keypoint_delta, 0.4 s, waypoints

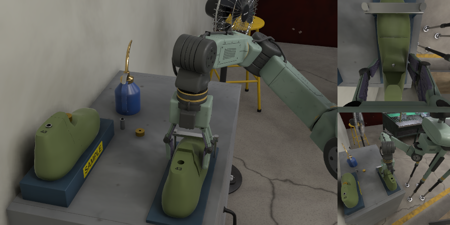R 52 552 750, -2 100 0, 97 2 -23, 71. Base. Camera 1539, 1 51 86, 100 -2 0

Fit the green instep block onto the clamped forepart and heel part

R498506500513501498495499502 B500500500
